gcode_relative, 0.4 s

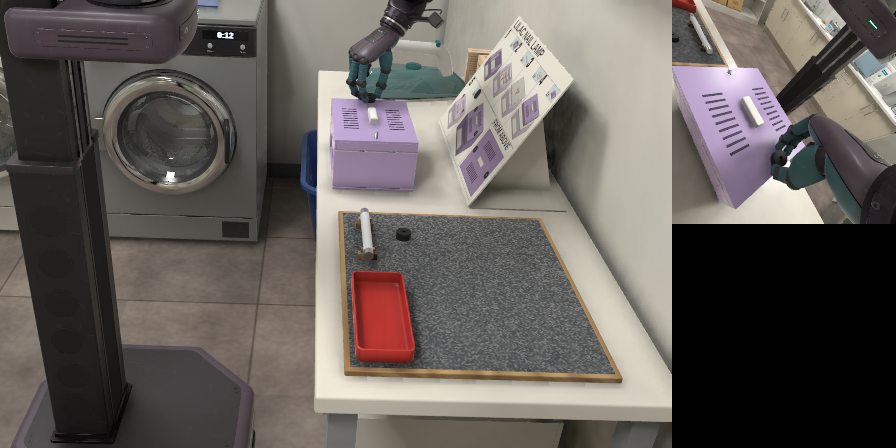R 490 253 127, 0 0 -100, -85 -53 0, 21, tips 16 28 125, 24 63 126, 6 63 125, -10 40 66, -22 39 59. Base. Camera 369 -1260 685, 4 86 -50, 100 -1 5

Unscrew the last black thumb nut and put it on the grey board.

G91 G1 X0.3 Y0.0 Z-1.2 A-0.2 B0.0 C46.7 S2.4
M100 (thumb) 1.7 17.9 -5.5
M100 (index) -0.5 -8.4 -3.1
M100 (middle) 0.0 -7.7 -3.3
M100 (ring) 0.0 0.2 -5.0
M100 (little) 1.0 1.0 -2.7
